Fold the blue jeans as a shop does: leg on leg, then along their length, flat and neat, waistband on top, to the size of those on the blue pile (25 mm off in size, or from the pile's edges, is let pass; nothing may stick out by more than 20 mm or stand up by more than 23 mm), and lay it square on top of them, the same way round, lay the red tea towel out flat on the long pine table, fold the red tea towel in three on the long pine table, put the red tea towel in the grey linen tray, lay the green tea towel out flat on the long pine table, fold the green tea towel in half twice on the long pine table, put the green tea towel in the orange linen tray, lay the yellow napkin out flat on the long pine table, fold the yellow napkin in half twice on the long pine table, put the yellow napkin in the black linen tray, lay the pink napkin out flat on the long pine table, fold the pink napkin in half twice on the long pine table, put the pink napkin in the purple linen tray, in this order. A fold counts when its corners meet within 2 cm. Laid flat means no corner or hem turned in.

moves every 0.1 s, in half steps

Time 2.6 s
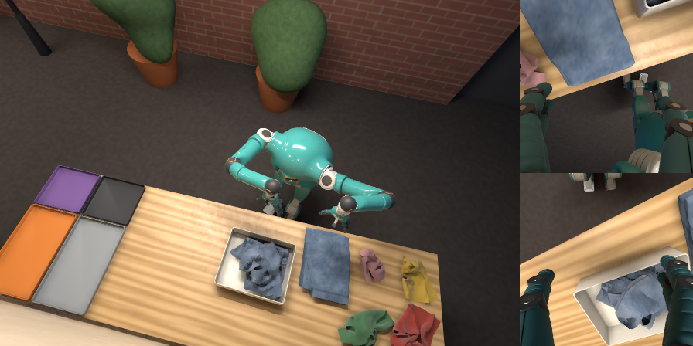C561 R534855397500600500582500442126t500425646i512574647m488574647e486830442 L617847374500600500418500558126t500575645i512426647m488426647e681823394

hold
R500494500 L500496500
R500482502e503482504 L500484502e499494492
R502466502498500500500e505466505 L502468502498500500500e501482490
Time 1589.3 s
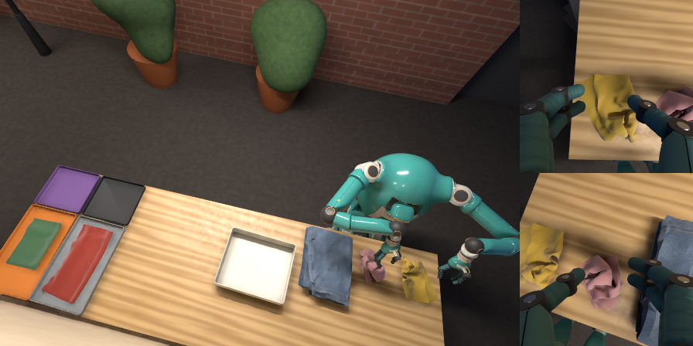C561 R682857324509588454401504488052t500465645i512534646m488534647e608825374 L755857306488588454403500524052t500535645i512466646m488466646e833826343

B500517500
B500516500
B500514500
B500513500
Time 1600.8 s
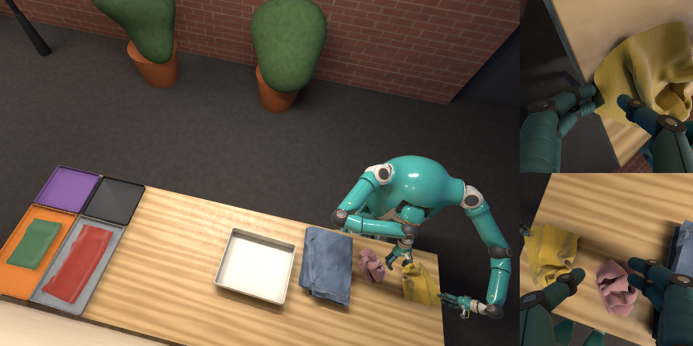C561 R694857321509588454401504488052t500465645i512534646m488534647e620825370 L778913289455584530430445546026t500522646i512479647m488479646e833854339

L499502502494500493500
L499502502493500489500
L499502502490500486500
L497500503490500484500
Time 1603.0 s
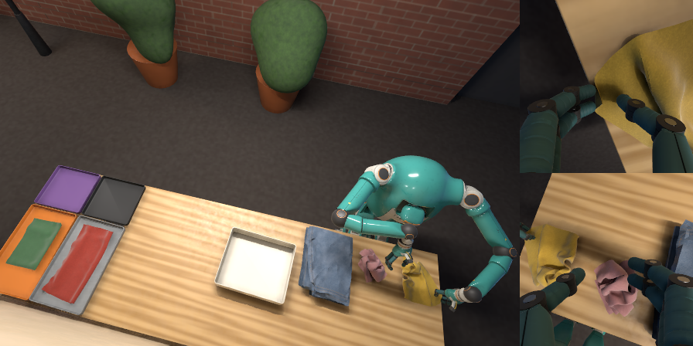C561 R694857321509588454401504488052t500465645i512534646m488534647e620825371 L777915290495600504417493555024t500520646i512480647m488480646e835849338

L503500497t500495500m500504500
L504500499t500495500i500505500m500504500
L504500499t500495500i500505500m500504500
L503500497t500495500i500505500m500504500
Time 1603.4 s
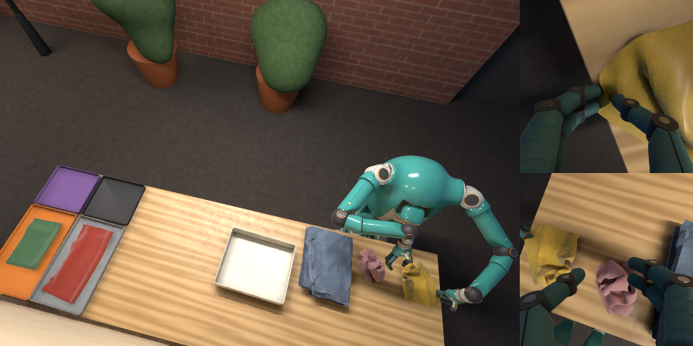C561 R694857321509588454401504488052t500465645i512534646m488534647e620825370 L777915289494600504417493555012t500514646i512486647m488485646e835849338

L503500497t500495500i500505500m500504500
Lt500495500i500505500m500504500
L504502499t500495500i500505500m500504500
L503502497t500495500i500505500m500505500
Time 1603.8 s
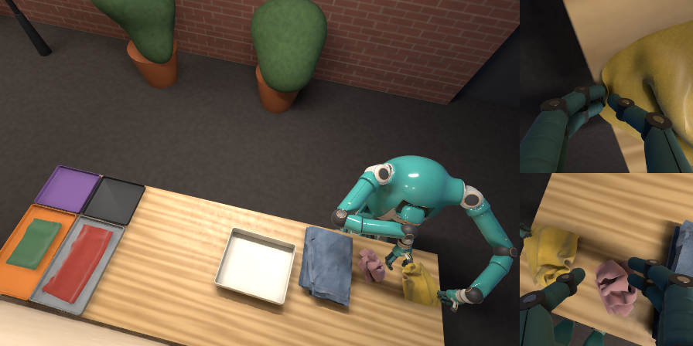C561 R694857321509588454401504488052t500465645i512534646m488534647e620825371 L778915289494600504417493555002t500509646i512491647m488489646e835849338

L505500497t500494500i500505500m500505500
L503500497t500494500i500505500m500505500
L503500497t500497499i500506500m500506500
L504502499t500498498i500507499m500507499
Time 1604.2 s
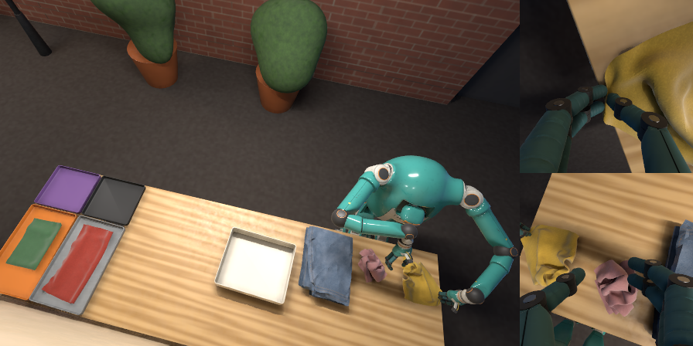C561 R694857321509588454401504488052t500465645i512534646m488534647e620825371 L779915288494600504417493555000t500509647i512493648m488491648e835848338

L504502499i500507499m500508499
Lt500494497i500504498m500504498
Lt500484493i500510495m500510495
L500502500t500474487i500517491m500517491
Lt500469481i500522487m500523487
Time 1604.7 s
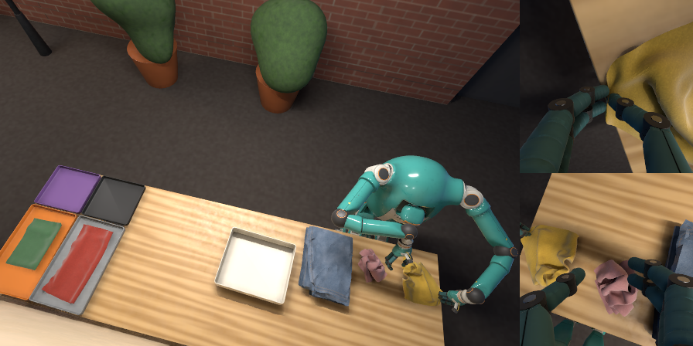C561 R694857321509588454401504488052t500465645i512534646m488534647e620825371 L779915288494600504417493555000t500509647i512495648m488493648e836848338

Lt500469482
hold
L500500500i500522488m500522488
L500496500
L498488501
L496478501
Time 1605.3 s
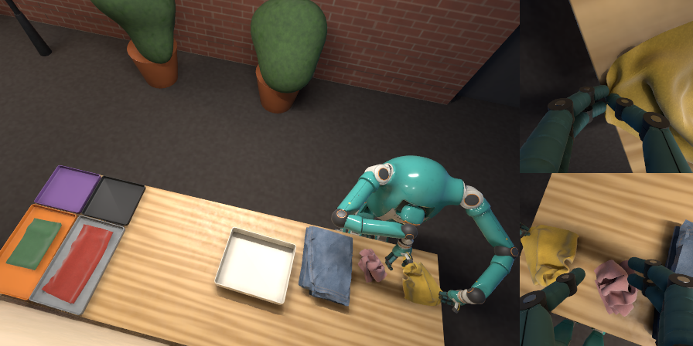C561 R694857321509588454401504488052t500465645i512534646m488534647e620825370 L779913288494600504417493555000t500509647i512495647m488493648e836848338

L495472503
L493468504
L494468502
L496474501
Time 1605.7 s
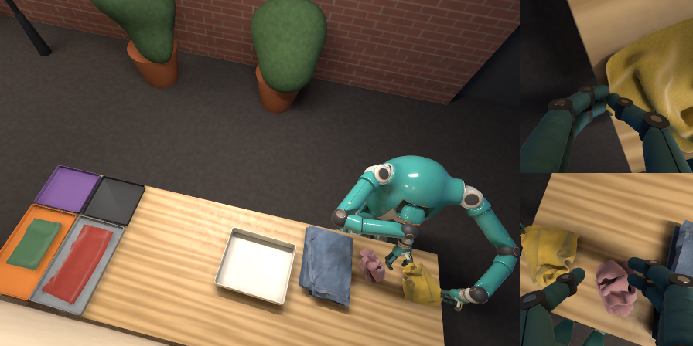C561 R694857321509588454401504488052t500465645i512534646m488534647e620825371 L778907289494600504417493555000t500509647i512495647m488493648e836845337

L497484503
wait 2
L500500500
hold
Rt500504500i500496500m500496500
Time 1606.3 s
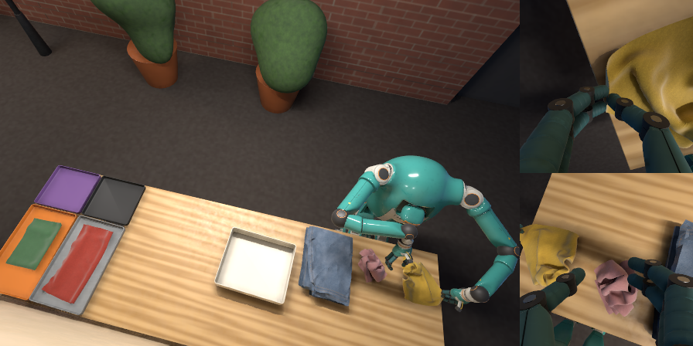C561 R694857321509588454401504488052t500465645i512534646m488534647e620825371 L777905289494600504417493555000t500509647i512495647m488493648e836844337

R498500501500496500500t500505500i500495500m500495500 L498494501500502500500
R497500503498490499500m500495500 L496488501501504502500
R495500505496484499500t500501500i500499500m500499500 L494476502501506504500
R493500506496478499500t500506499i500495499m500495499 L493466504500508506500
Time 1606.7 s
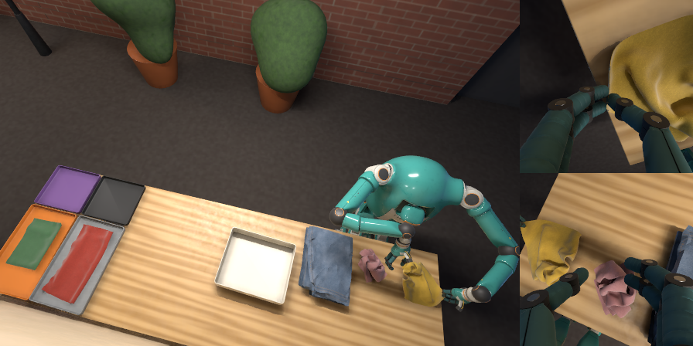C561 R693857322513587453402504479044t500469645i512530646m488530647e618825373 L776902289493600504419491558000t500509647i512495647m488493648e836843337

R491498504495470497500t500502500i500498500m500498500 L491454506500512506500
R489498507495466495500t500506499i500496499m500495499 L489448507500514508500
R490498509493466496500t500499500i500500501m500500501 L485442506500514508500
R489496507493464498500 L487440505500514508500
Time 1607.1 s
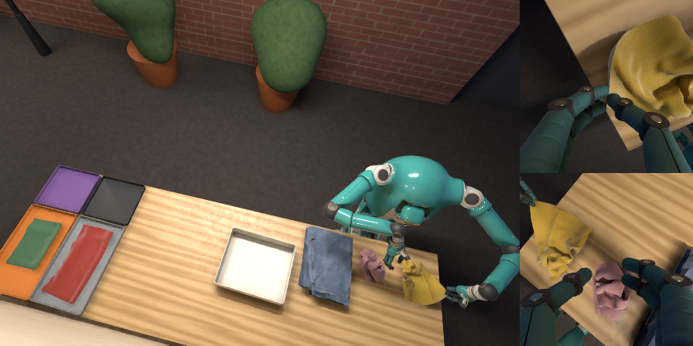C561 R692856324527584454411505456037t500473645i512527646m488527647e612827380 L774890291487599505426487566000t500509647i512495647m488493648e838838336

R491494506493464498500t500498501 L489436505500514508500
R493494504493466496500 L489436507501516510500
R493494504493468496500 L487434507499516511500
R493494504492468494500 L486432510499516511500
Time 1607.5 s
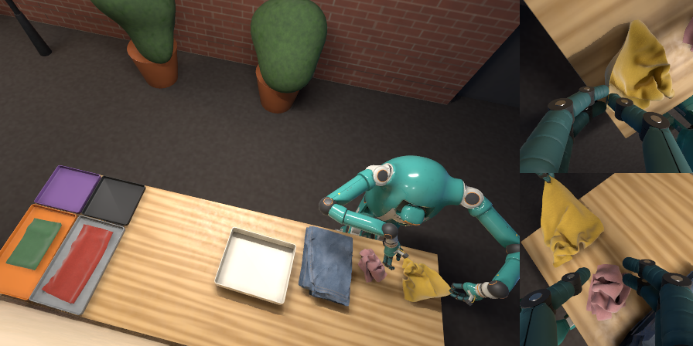C561 R690855325541581458425504434039t500471646i512528647m488528647e607829387 L771876292481598505435483574000t500509647i512495647m488493648e839833336

R493492504492474492500 L485428512495520514500
R493494506491480490500 L483424513492522519500
R494494508489482490500 L483418515490522519500
R496492507489480490500 L481412515489522520500
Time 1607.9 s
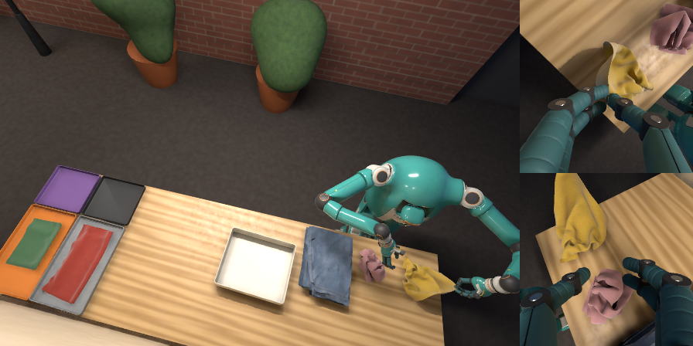C561 R689853326553575460437503423039t500471646i512528647m488528647e603831394 L767858295469595503451481585000t500509647i512495648m488493648e841828337

R495492505491480488500 L480404518489522521500
R493490506491482488500 L480398520491522521500
R493490506489482488500 L482400519490522519500
R495492505489482490500 L484404517490522519500
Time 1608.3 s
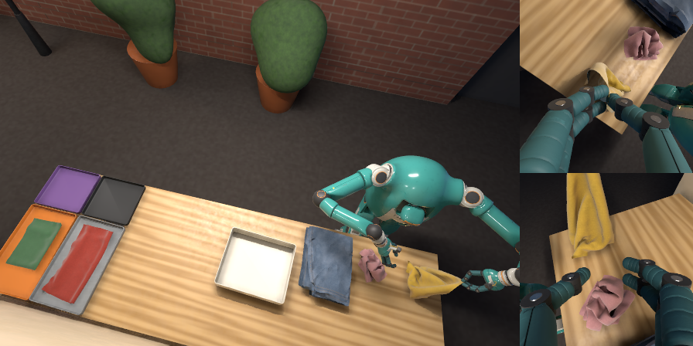C561 R688851327565567463449502414039t500471646i512528647m488528647e601834400 L763836299455590502468482593000t500508647i512495648m488493648e841822337

R497494505491482490500 L485408514490522519500
R499492502489482488500 L484410510489522520500
R500492500486484487500 L479410507486522518500
R502494499484488488500 L477410506484520517500
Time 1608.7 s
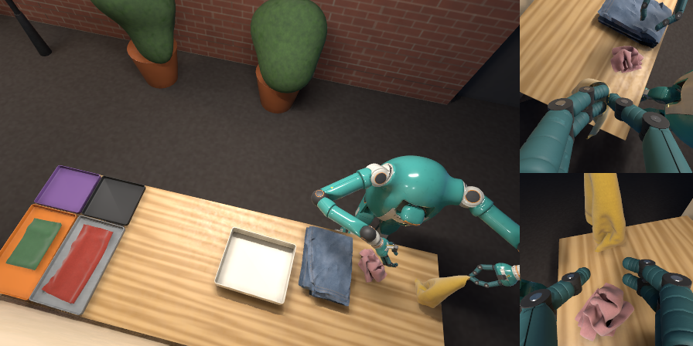C561 R688849328574558466460498409039t500471646i512528647m488528647e601839403 L758816302444583502486488598000t500508647i512495648m488493648e838817335

R500494500484490488500 L477412506483518515500
R500494500484488488500 L479414507483518515500
R502494499482488488500 L481412505483520515500
R502494499482488488500 L484410502483520515500
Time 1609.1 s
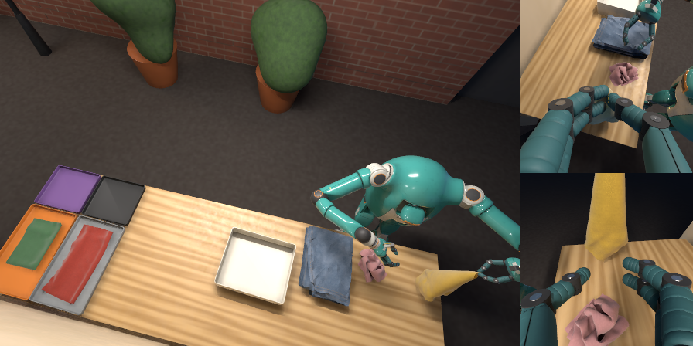C561 R689847328582546466467489406039t500471646i512528647m488528647e602846406 L754797303435576500501500600000t500508647i512495648m488493647e832810331

R502494499484488488500 L486410502483518515500e478452495
R504496499484490488500 L486412504481518515500e482450501
R504496499484490488500 L485412506481518515500
R503494497484488488500 L483414506481520515500
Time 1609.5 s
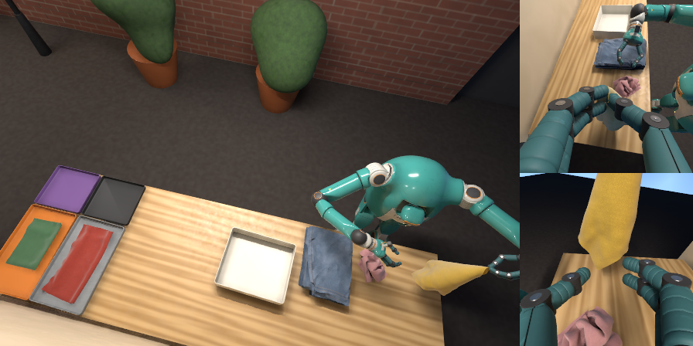C561 R690845328589534468474481405039t500471646i512528647m488528647e604853407 L750777304427569500515515598000t500508647i512495648m488493647e826800330

R503498497484490488500 L483426505485518512500
R504498499487492491500 L486434504488514511500
R504496499492494494500 L490450503490508509500
R504498499495496495500 L495468503493506506500
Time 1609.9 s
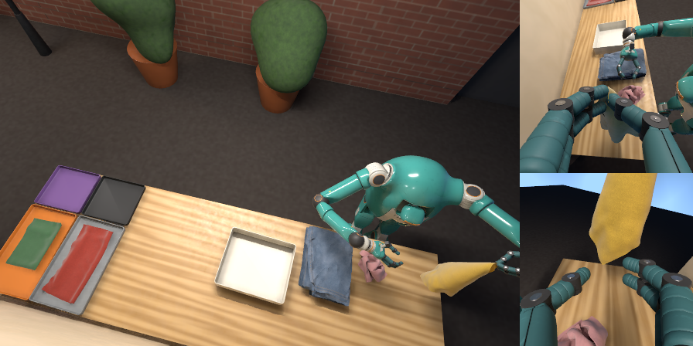C561 R690845327592526471478475406039t500471646i512528647m488528647e607859406 L748764305423563502522525594000t500508647i512494648m488493647e819793329

L498486501
hold
L500500500
hold
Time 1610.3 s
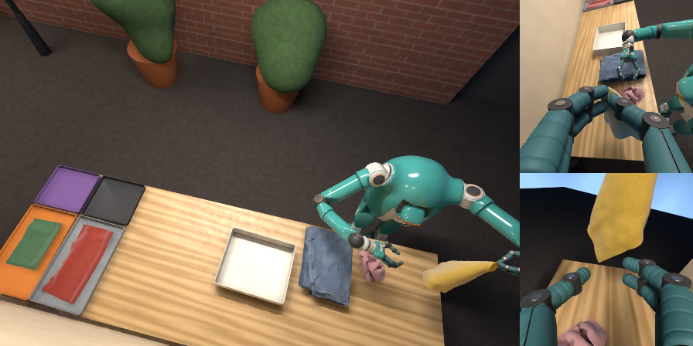C561 R691845327593525471478474406039t500471646i512528647m488528647e608860406 L747763305422563502523525594000t500508647i512494648m488493647e818792329

hold
hold
hold
hold
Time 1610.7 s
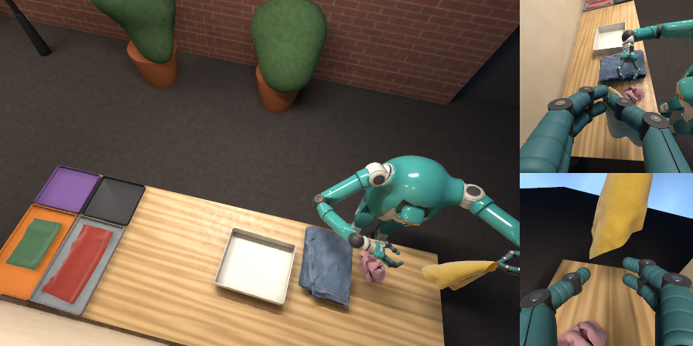C561 R691845327592525471478474406039t500471646i512528647m488528647e608860406 L747763305422563502523525594000t500508647i512494648m488493647e818792329

hold
E507488
E522462
E538431
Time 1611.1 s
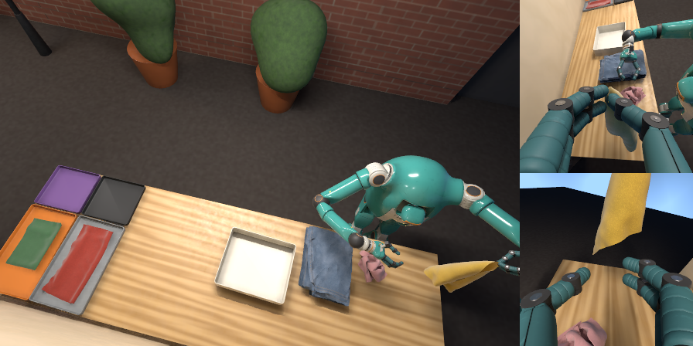C561 R691845327592525471478474406039t500471646i512528647m488528647e608860406 L747763305422563502523525594000t500508647i512494648m488493647e818792329

E549412
E548413
E535437
hold
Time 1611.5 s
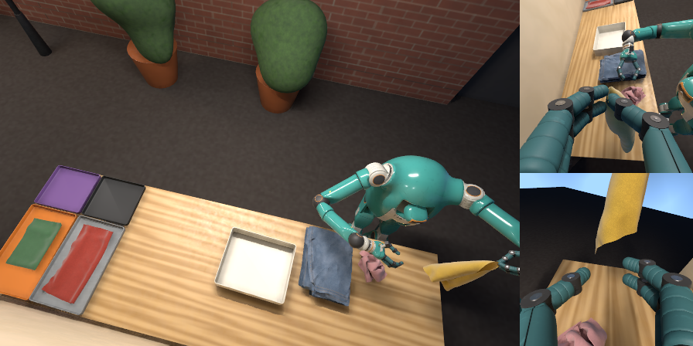C561 R691845327592525471478474406039t500471646i512528647m488528647e608860406 L748763305422563502523525594000t500508647i512494648m488493647e818792329

hold
hold
hold
hold
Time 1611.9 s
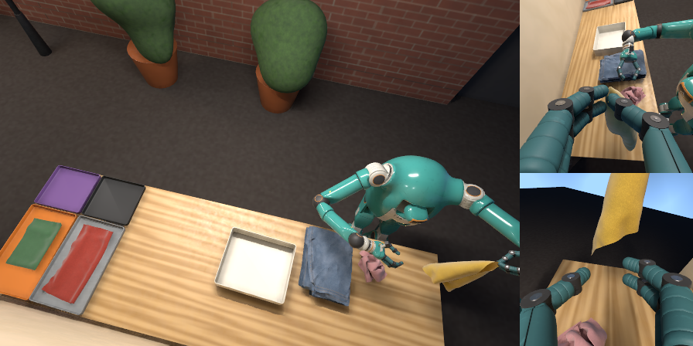C561 R691845327592525471478474406039t500471646i512528647m488528647e608860406 L748763305422563502523525594000t500508647i512494648m488493647e818792329

hold
hold
hold
hold
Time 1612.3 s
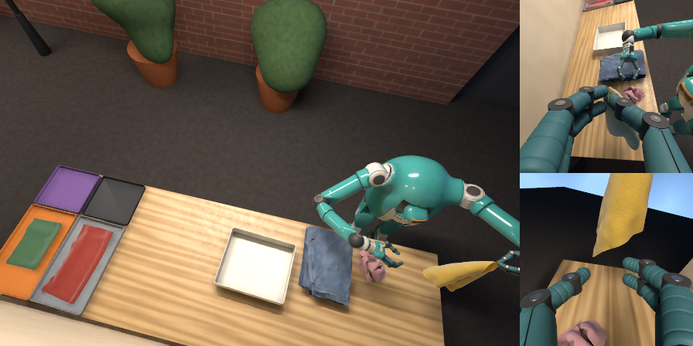C561 R691845327592525471478474406039t500471646i512528647m488528647e608860406 L747763305422563502523525594000t500508647i512494648m488493647e818792329

hold
hold
hold
hold
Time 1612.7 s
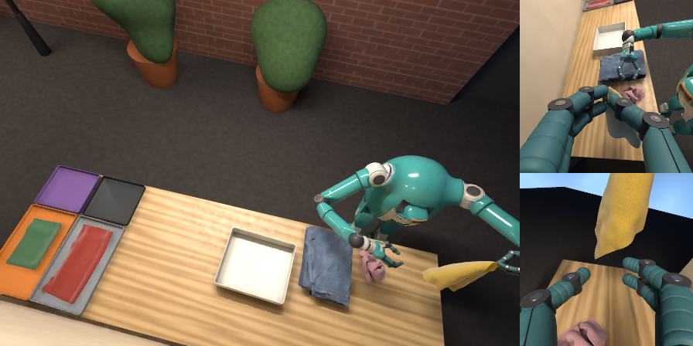C561 R691845327592525471478474406039t500471646i512528647m488528647e608860406 L747763305422563502523525594000t500508647i512494648m488493647e818792329

hold
hold
hold
hold
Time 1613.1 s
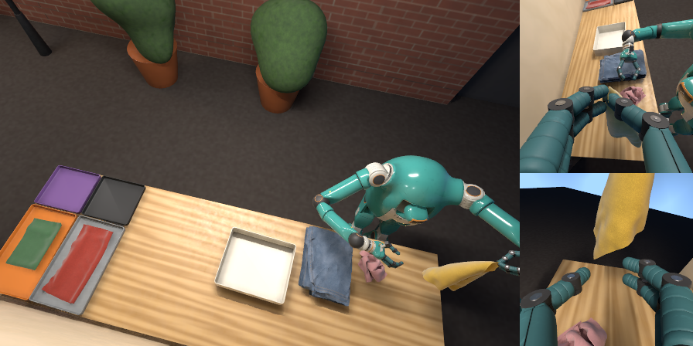C561 R691845327592525471478474406039t500471646i512528647m488528647e608860406 L747763305422563502523525594000t500508647i512494648m488493647e818792329

hold
hold
hold
hold
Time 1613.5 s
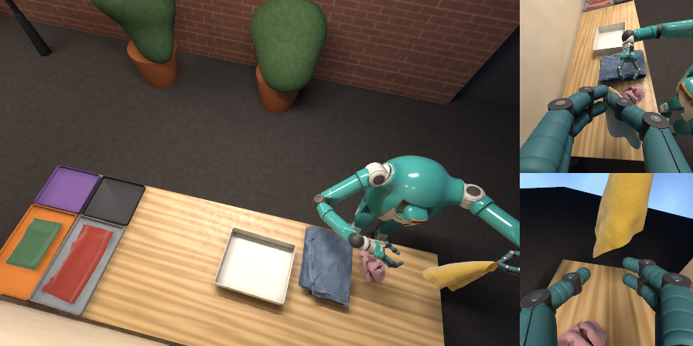C561 R691845327592525471478474406039t500471646i512528647m488528647e608860406 L747763305422563502523525594000t500508647i512494648m488493647e818792329

hold
hold
hold
hold
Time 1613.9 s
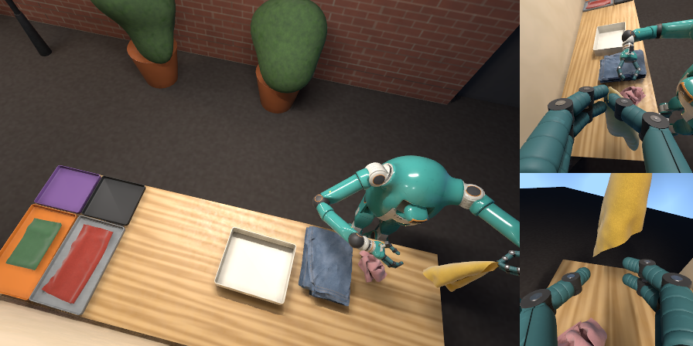C561 R691845327592525471478474406039t500471646i512528647m488528647e608860406 L747763305422563502523525594000t500508647i512494648m488493647e818792329

hold
hold
hold
hold
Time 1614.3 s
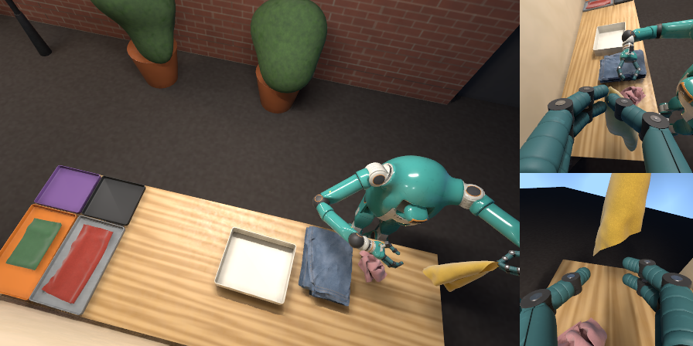C561 R691845327592525471478474406039t500471646i512528647m488528647e608860406 L747763305422563502523525594000t500508647i512494648m488493647e818792329

hold
hold
hold
hold
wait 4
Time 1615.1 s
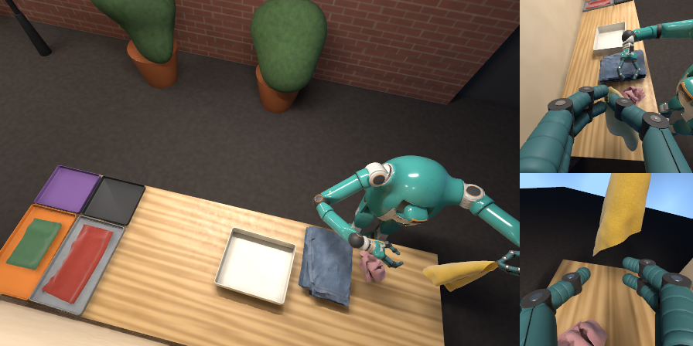C561 R691845327592525471478474406039t500471646i512528647m488528647e608860406 L747763305422563502523525594000t500508647i512494648m488493647e818792329

hold
hold
hold
hold
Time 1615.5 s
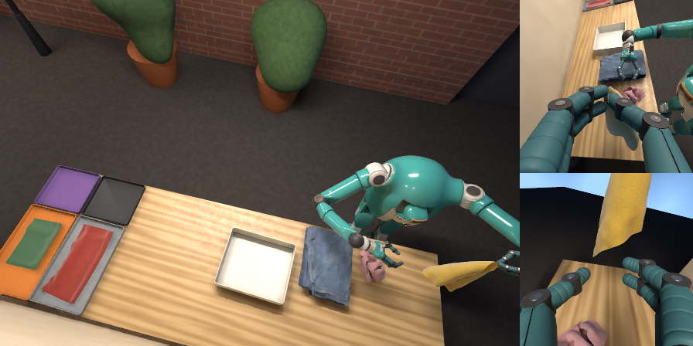C561 R691845327592525471478474406039t500471646i512528647m488528647e608860406 L747763305422563502523525594000t500508647i512494648m488493647e818792329

hold
hold
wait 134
L498500500500496500500
L498500500502490500500
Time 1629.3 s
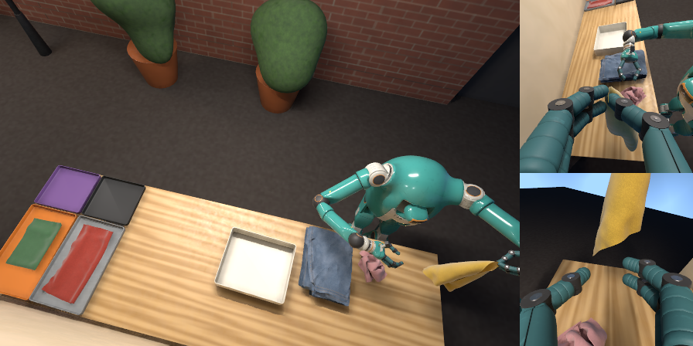C561 R691845327592525471478474406039t500471646i512528647m488528647e608860406 L747763305422563501521525594000t500508647i512494648m488493647e819792329

L498500498506484500500
L498498496508478502500
L496498494510472502500
L494500490510468500500
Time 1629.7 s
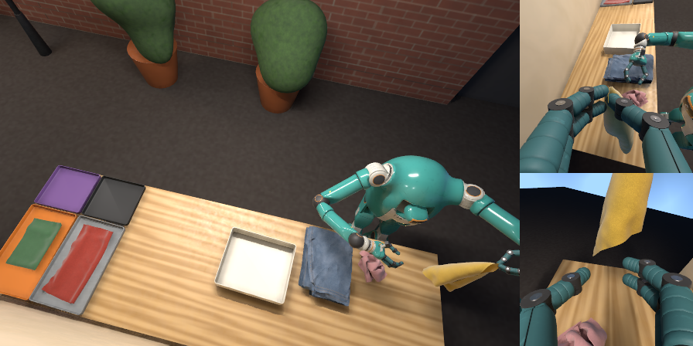C561 R691845327592525471478474406039t500471646i512528647m488528647e608860406 L747763303423563491503519598000t500509647i512494648m488493647e821792331

L494500490510466500500
L492500490512464500500
L492500490512464500500
L492500490512466502500
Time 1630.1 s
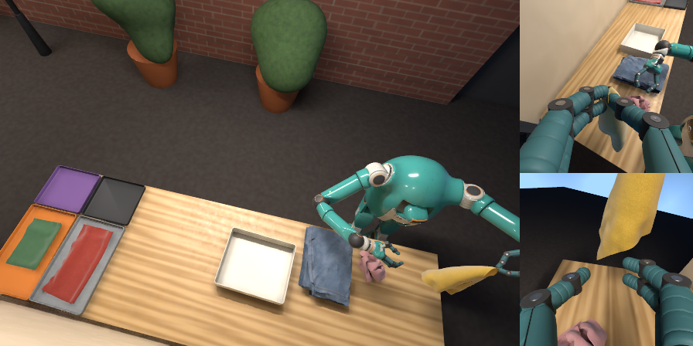C561 R691845327592525471478474406039t500471646i512528647m488528647e608860406 L745763301427564476477510597000t500508647i512495648m488494647e823790332

L492502492512466502500
L492502490510466500500
L492502488510466500500
L490502488512466502500
